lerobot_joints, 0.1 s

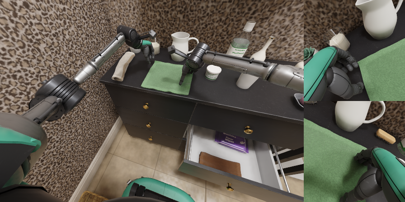R joints 94 12 -98 68 53 -58 82, 664 31 868, 5 18 -98, 99 -14 3, 93, tips 15 -7 124, 21 101 125, 4 101 126, -13 102 122, -28 101 104. L joints 68 33 -42 66 50 -61 21, 720 235 908, 8 -19 -98, -100 0 -8, 36, tips 15 -21 124, 21 -72 125, 4 -73 126, -13 -73 122, -28 -75 110. Torso joints 222. Base. Head 18 42. Camera 144 26 1267, 60 23 -77, 30 -95 -5
{"right_j1.pos": 94.5, "right_j2.pos": 12.4, "right_j3.pos": -98.5, "right_j4.pos": 68.2, "right_j5.pos": 53.5, "right_j6.pos": -57.8, "right_j7.pos": 81.5, "right_grip.pos": 97, "right_thumb_x.pos": 15.2, "right_thumb_y.pos": -7.2, "right_thumb_z.pos": 124.4, "right_index_x.pos": 21.1, "right_index_y.pos": 100.9, "right_index_z.pos": 125.2, "right_middle_x.pos": 4.3, "right_middle_y.pos": 100.9, "right_middle_z.pos": 125.6, "right_ring_x.pos": -12.6, "right_ring_y.pos": 101.9, "right_ring_z.pos": 121.9, "right_little_x.pos": -27.6, "right_little_y.pos": 100.8, "right_little_z.pos": 104.3, "left_j1.pos": 67.9, "left_j2.pos": 32.8, "left_j3.pos": -42.0, "left_j4.pos": 66.0, "left_j5.pos": 50.0, "left_j6.pos": -60.9, "left_j7.pos": 21.5, "left_grip.pos": 38, "left_thumb_x.pos": 14.8, "left_thumb_y.pos": -21.1, "left_thumb_z.pos": 124.0, "left_index_x.pos": 21.5, "left_index_y.pos": -72.5, "left_index_z.pos": 125.4, "left_middle_x.pos": 3.8, "left_middle_y.pos": -72.7, "left_middle_z.pos": 125.5, "left_ring_x.pos": -12.9, "left_ring_y.pos": -73.2, "left_ring_z.pos": 121.9, "left_little_x.pos": -27.9, "left_little_y.pos": -74.8, "left_little_z.pos": 109.6, "t1.pos": 221.6, "forward.pos": 0.0, "left.pos": 0.0, "turn_left.pos": 0.0, "pan.pos": 17.9, "tilt.pos": 42.0}

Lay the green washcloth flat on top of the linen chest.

{"right_j1.pos": 95.1, "right_j2.pos": 12.7, "right_j3.pos": -97.9, "right_j4.pos": 68.7, "right_j5.pos": 54.1, "right_j6.pos": -58.2, "right_j7.pos": 80.6, "right_grip.pos": 90, "right_thumb_x.pos": 15.2, "right_thumb_y.pos": -2.2, "right_thumb_z.pos": 125.4, "right_index_x.pos": 21.1, "right_index_y.pos": 97.9, "right_index_z.pos": 126.2, "right_middle_x.pos": 4.3, "right_middle_y.pos": 99.9, "right_middle_z.pos": 125.6, "right_ring_x.pos": -12.6, "right_ring_y.pos": 95.9, "right_ring_z.pos": 121.9, "right_little_x.pos": -27.6, "right_little_y.pos": 96.8, "right_little_z.pos": 106.3, "left_j1.pos": 67.8, "left_j2.pos": 32.7, "left_j3.pos": -42.3, "left_j4.pos": 66.3, "left_j5.pos": 49.7, "left_j6.pos": -61.5, "left_j7.pos": 22.0, "left_grip.pos": 39, "left_thumb_x.pos": 14.6, "left_thumb_y.pos": -20.9, "left_thumb_z.pos": 124.0, "left_index_x.pos": 21.5, "left_index_y.pos": -72.7, "left_index_z.pos": 125.4, "left_middle_x.pos": 3.8, "left_middle_y.pos": -73.4, "left_middle_z.pos": 125.5, "left_ring_x.pos": -12.8, "left_ring_y.pos": -72.8, "left_ring_z.pos": 121.8, "left_little_x.pos": -27.9, "left_little_y.pos": -75.4, "left_little_z.pos": 109.6, "t1.pos": 221.5, "forward.pos": 0.0, "left.pos": 0.0, "turn_left.pos": 0.0, "pan.pos": 17.9, "tilt.pos": 41.9}
